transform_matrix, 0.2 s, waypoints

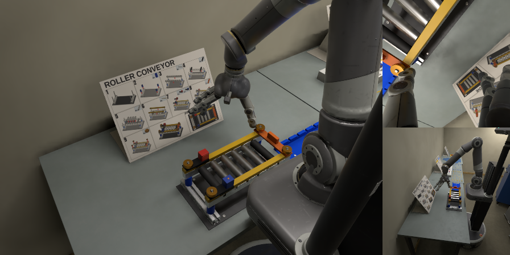R 450 0 947, 2 2 -100, 77 64 3, 152, tips 0 -87 178, 30 125 157, 0 90 178, -30 125 157. Base. Camera -180 523 1635, 64 -38 -67, -52 -85 -1
matrix: -0.643 0.766 0.024 0.450 0.766 0.642 0.021 0.000 0.000 0.032 -0.999 0.947; gripper: 0.152; thumb: 0.000 -0.087 0.178; index: 0.030 0.125 0.157; middle: 0.000 0.090 0.178; ring: -0.030 0.125 0.157
base: 0.000 0.000 0.000

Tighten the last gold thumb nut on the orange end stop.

matrix: -0.645 0.763 0.028 0.451 0.764 0.645 0.020 -0.012 -0.003 0.035 -0.999 0.946; thumb: 0.000 -0.092 0.177; ring: -0.030 0.125 0.156
